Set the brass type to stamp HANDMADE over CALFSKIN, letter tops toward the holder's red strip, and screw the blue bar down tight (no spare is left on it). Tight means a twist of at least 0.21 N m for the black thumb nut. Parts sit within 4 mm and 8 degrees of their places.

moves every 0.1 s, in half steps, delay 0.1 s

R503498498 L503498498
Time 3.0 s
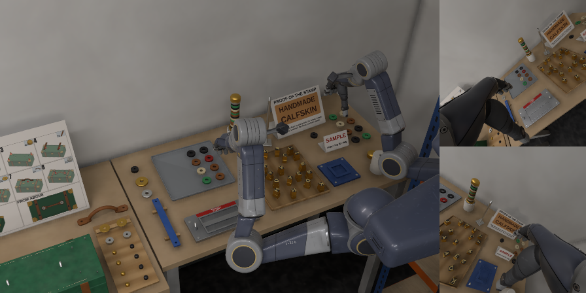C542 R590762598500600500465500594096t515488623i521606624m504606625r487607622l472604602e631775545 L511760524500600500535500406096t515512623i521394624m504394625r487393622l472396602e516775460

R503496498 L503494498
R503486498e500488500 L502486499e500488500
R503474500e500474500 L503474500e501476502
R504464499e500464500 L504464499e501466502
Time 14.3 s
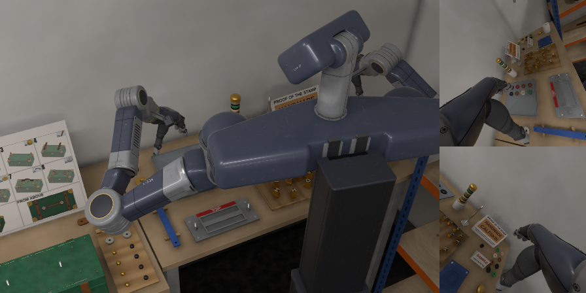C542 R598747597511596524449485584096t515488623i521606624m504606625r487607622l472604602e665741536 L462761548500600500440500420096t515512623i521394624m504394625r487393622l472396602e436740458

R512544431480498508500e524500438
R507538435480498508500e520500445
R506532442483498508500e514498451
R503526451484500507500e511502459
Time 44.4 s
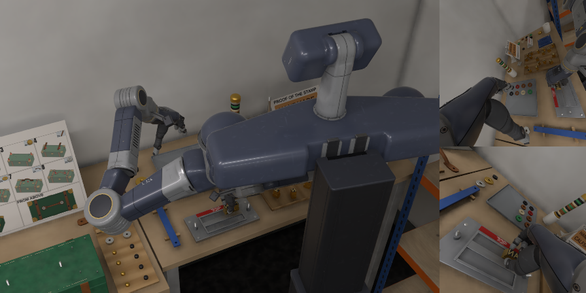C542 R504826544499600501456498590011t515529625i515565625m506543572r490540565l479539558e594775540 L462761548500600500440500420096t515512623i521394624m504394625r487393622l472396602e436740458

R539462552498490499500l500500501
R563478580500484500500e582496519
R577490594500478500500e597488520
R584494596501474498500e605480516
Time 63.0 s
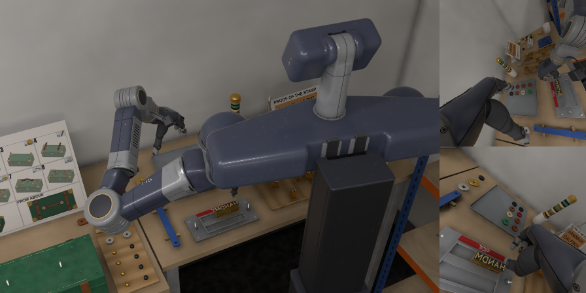C542 R509817555500600501464500593010t515530624i515565626m506544574r490540565l478539560e594772544 L462761548500600500440500420096t515512623i521394624m504394625r487393622l472396602e436740458

R578494585500520500500e565504498
R578496585500522500500e559502496
R580496586500524500500e553500496
R581496587500522500500e548498496
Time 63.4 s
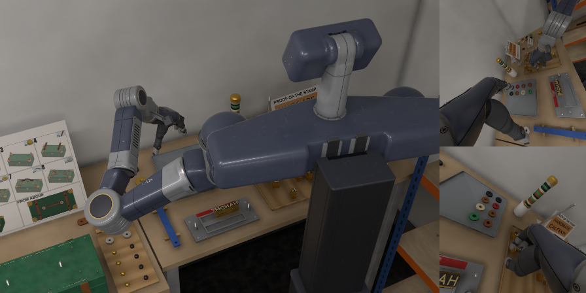C542 R526816574500600500479500598010t515530624i515565626m506544574r490540566l478539560e609773544 L462761547500600500440500420096t515512623i521394624m504394625r487393622l472396602e436740458

R581496587503522499500e543496499
R580498586503522499500e538494501
R575500582500518500500e533490501
R569502574500514500500e529490502
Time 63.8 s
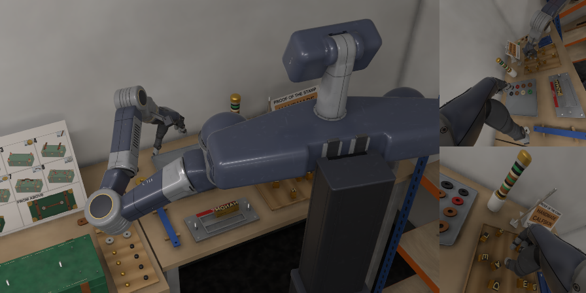C542 R543816593500600501495499600010t515530624i515565626m506544574r490540566l478539560e619773543 L462761548500600500440500420096t515512623i521394624m504394625r487393622l472396602e436740458

R560504564500512500500e525490502
R551508552500508500500e518494502
R538514537502504501500e513496500
R520522520502502501500
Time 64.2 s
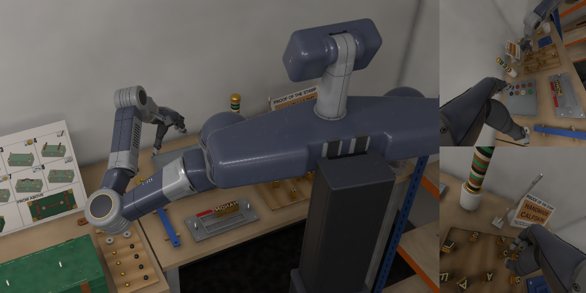C542 R555817607500600500503500600010t515530624i515565626m506544574r490540566l478539560e624771543 L462761548500600500440500420096t515512623i521394624m504394625r487393622l472396602e436740458

R507522505
R501514498
hold
hold
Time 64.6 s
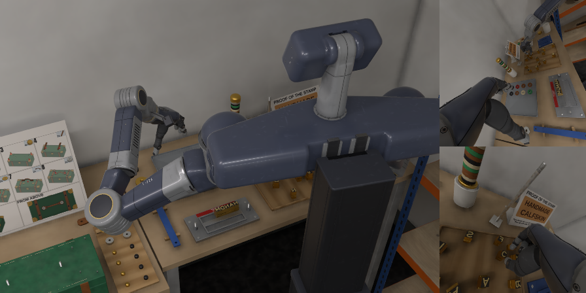C542 R556821608500600500503500600010t515530624i515565626m506544574r490540566l478539560e625771543 L462761547500600500440500420096t515512623i521394624m504394625r487393622l472396602e436740458

R503498497
hold
hold
R497510501
R495520502
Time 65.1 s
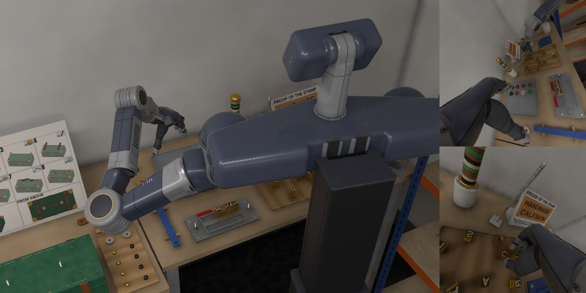C542 R556821608500600501503499600010t515530624i515565626m506544574r490540566l478539560e625771542 L462761548500600500440500420096t515512623i521394624m504394625r487393622l472396602e436740458

R497526503
R500526500500500500500
R503522499
R503516499
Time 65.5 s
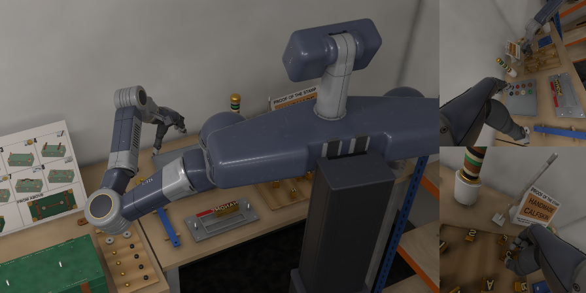C542 R555826609500600500503500600010t515530624i515565626m506544574r490540566l478539560e623772542 L462761548500600500440500420096t515512623i521394624m504394625r487393622l472396602e436740458

hold
hold
hold
Rt500504501i500494500
hold
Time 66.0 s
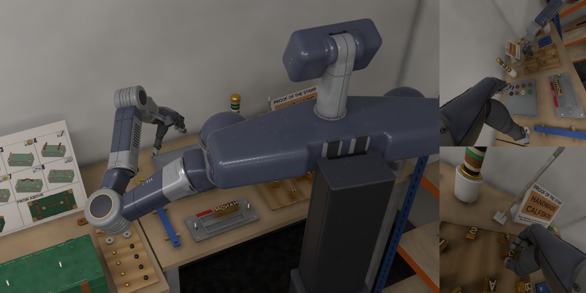C542 R555829609500600500503500600010t515530624i515565626m506544574r490540566l478539560e623772542 L462761547500600500440500420096t515512623i521394624m504394625r487393622l472396602e436740458

Rt500504500i501494500
Rt500503500i500498500
Rt500506498i501493498l501500499
Rt501511497i502488496m500500497r500500497l501500497
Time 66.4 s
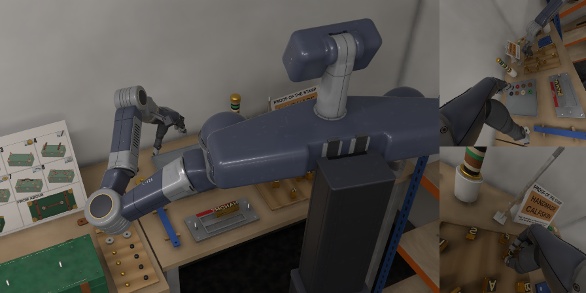C542 R555829609500600500503500600005t515532625i515561626m506544574r490540566l478539560e623772542 L462761548500600500440500420096t515512623i521394624m504394625r487393622l472396602e436740458

R503486499t502515495i503484494
R503462499m500500497r500500497
R496444488500488500500t502516495m500500497r500500497l500500498e515488512
R484440467500468500500i502485495m500500497l501500498e527486508
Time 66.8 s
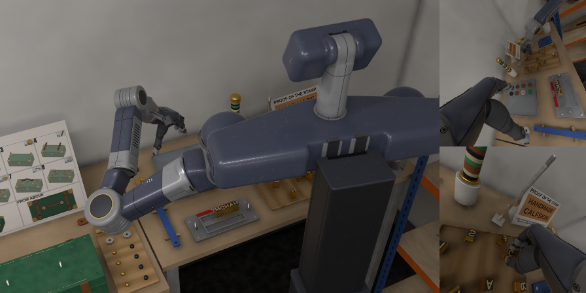C542 R555823609500600500502500600003t515533624i516559626m506544571r490540563l479540557e624772542 L462761548500600500440500420096t515512623i521394624m504394625r487393622l472396602e436740458

R472452447500446500500m500500497r500500497l501500498e537488498
R464472436500424500500m500500497r500500497l500501498e544484497
R461486431498412499500e547474504
R464492434497410501500m500500497r500501497l500500498e546458521
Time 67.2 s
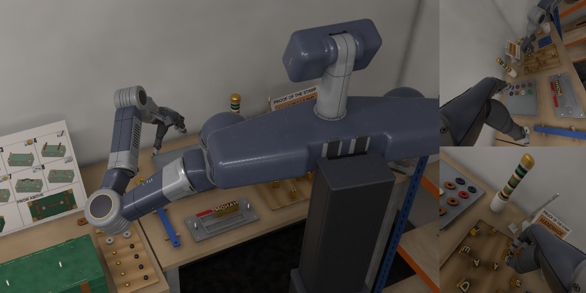C542 R548815597501600501457500591003t515533625i516559626m506544567r490540559l479540554e631769542 L462761547500600500440500420096t515512623i521394624m504394625r487393622l472396602e436740458

R467494439499410502500m500500497l500501498e539444540
R467496444499408502500
R468496446499408502500m500501497r500501499l500501498
R470496449499410502500
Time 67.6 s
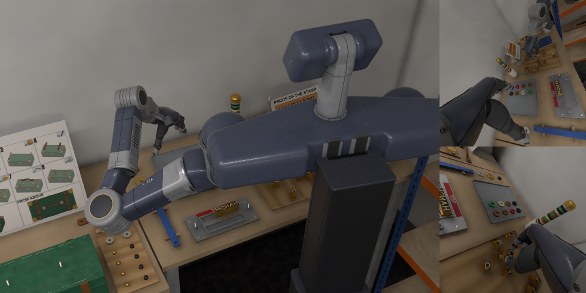C542 R541814584501600501410500543003t515533625i516559626m507544564r490541557l478541552e639758550 L462761548500600500440500420096t515512623i521394624m504394625r487393622l472396602e436740458

R471494449499410502500
R471494449499408502500r499502499
R470496449497408501500
R468496448498410499500
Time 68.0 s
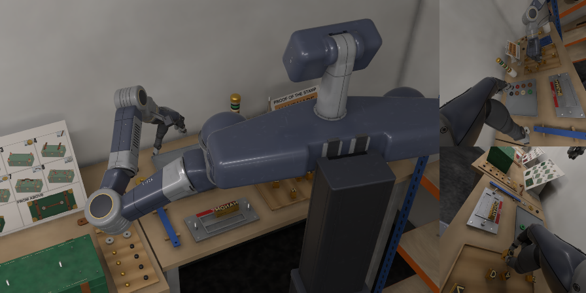C542 R535814573500600501403500477004t515533625i516559626m507545563r490542556l478541551e634748560 L462761548500600500440500420096t515512623i521394624m504394625r487393622l472396602e436740458

R468496448500410500500
R470496447499408502500e405490527
R470498447499408502500e396484524
R469498444500410500500e390482516
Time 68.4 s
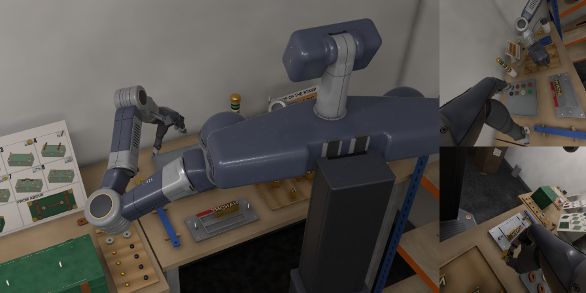C542 R528813562500600500440500420004t515533625i516559626m507545563r490543556l478541551e616747566 L462761548500600500440500420096t515512623i521394624m504394625r487393622l472396602e436740458

R467498439500410500500e381482506
R465498437500410500500e377482494
R462502433500412500500e373482480
R459506426500414500500e373486463
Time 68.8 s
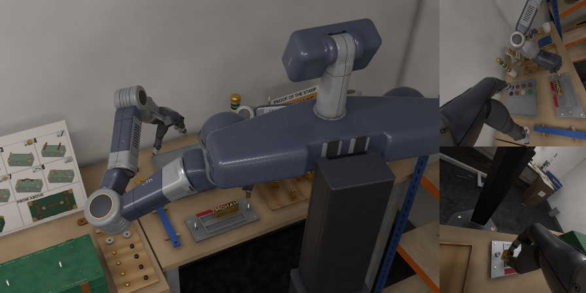C542 R520813549500600500504500400004t515533625i516559626m507545563r490543556l478541551e591743568 L462761548500600500440500420096t515512623i521394624m504394625r487393622l472396602e436740458

R467518437502432501500e396494458
R485538465502462501500
R500548487500484500500
R507544498
